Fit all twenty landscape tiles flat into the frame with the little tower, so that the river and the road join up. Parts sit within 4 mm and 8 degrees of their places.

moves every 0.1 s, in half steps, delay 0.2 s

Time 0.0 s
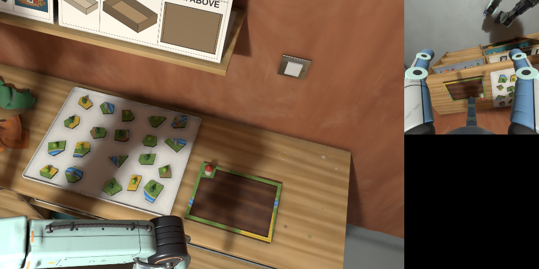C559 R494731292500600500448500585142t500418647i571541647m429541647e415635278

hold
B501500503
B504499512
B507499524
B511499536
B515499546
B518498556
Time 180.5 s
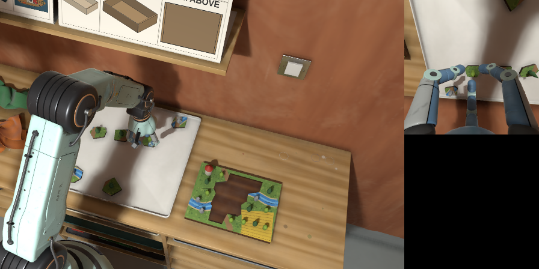C559 R463774411500600500427500568030t500477646i521512647m480512646e440648356

R422518555501536502500
R437528544501536502500
R453530534501536502500
R469524523501532502500
R483514513502524499500
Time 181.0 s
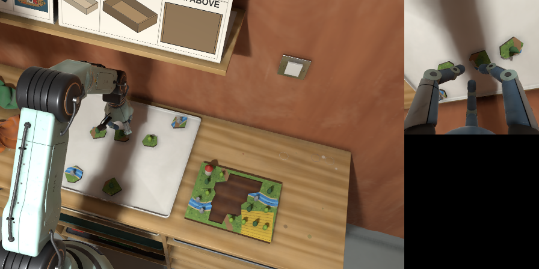C559 R444779424500600499454501589030t500477646i521512647m480512646e431655365

R493508504
R498502501
R500500500501500502500
hold
hold
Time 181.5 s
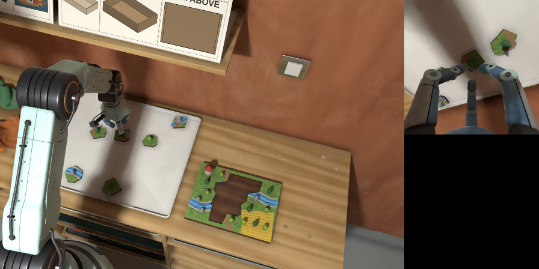C559 R442781426500600500464500593030t500477646i521512647m480512646e430656366

hold
hold
R501516502
R499534504
R499542502
R500540500
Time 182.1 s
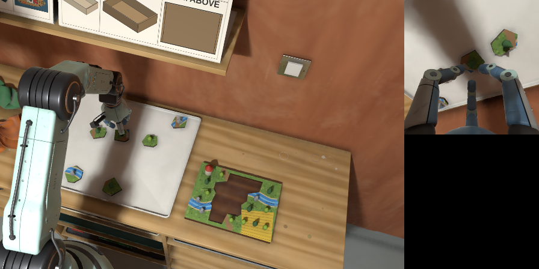C559 R442785427500600500464500593030t500477646i521512647m480512646e431659368

R500534500
R500526500
R500512500
R500504500
hold
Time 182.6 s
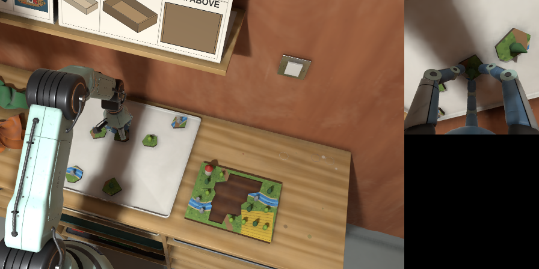C559 R442792427500600500464500593030t500477646i521512647m480512646e431664371

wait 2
Rt500504500i495497500m504497500
hold
Rt500504500
Rt500504501i495497500m504498500
Rt500504501i495497500m504498500
Rt500504500i495497500m504498500
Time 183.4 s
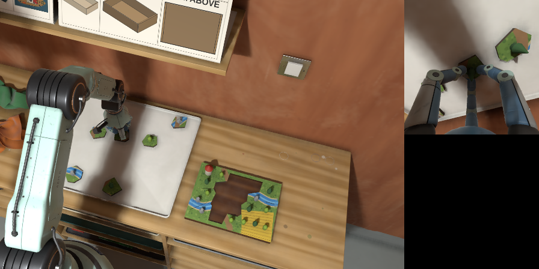C559 R442792427500600500464500593021t500481646i516509647m484509646e431664371

Rt500506500i495497500m504498500
Rt500504500i499499500m504497500
Rt500505498i493496496m506497497
Rt500512493i483490489m516491490
Rt500518488i476486482m522487483
